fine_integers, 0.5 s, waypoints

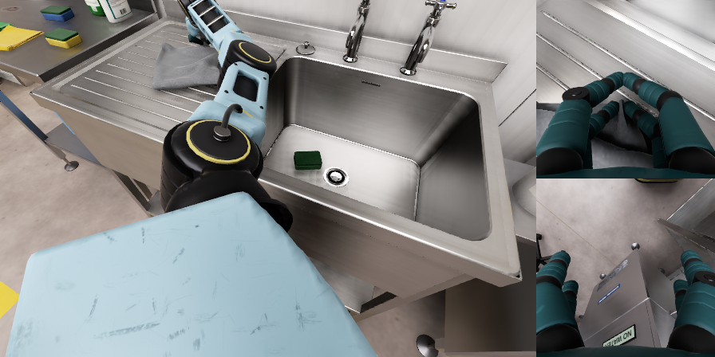R 418 -242 1033, 0 0 -100, 0 100 0, 112, tips 19 -66 131, 19 66 131, -19 66 131, -19 -66 131. L 172 949 942, 11 74 -66, 99 -17 -2, 0, tips 19 3 132, 19 -7 133, -19 -14 131, -19 5 132. Camera 77 71 1299, 20 56 -80, 94 -34 0
41791,-24161,103332,3,-31394,25,11170,1858,-6589,13114,1857,6579,13117,-1857,6577,13118,-1857,-6575,13119,17152,94891,94183,-18821,-15756,-8314,0,1866,285,13167,1857,-724,13257,-1857,-1389,13122,-1857,464,13181

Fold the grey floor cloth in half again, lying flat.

41795,-24135,103332,-4,-31393,4,11170,1858,-6583,13116,1857,6567,13123,-1857,6567,13123,-1857,-6567,13123,18310,93782,95178,-18956,-15578,-8592,0,1866,-1207,12331,1857,1629,11879,-1857,754,12126,-1857,-1707,11899
